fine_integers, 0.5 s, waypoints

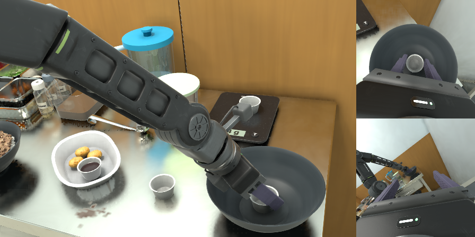R 374 -91 202, 14 99 -7, 92 -15 -36, 110. L 320 599 44, 40 41 -82, 71 -71 -1, 53. Camera 414 76 564, -37 76 -54, 92 37 -11
37355,-9097,20174,-15016,-8842,-10108,11000,32013,59929,4427,-25784,-10668,-8098,5323

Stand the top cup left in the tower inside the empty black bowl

37373,-9074,20171,-15016,-8846,-10112,11000,31978,59987,4386,-25783,-10668,-8086,6923
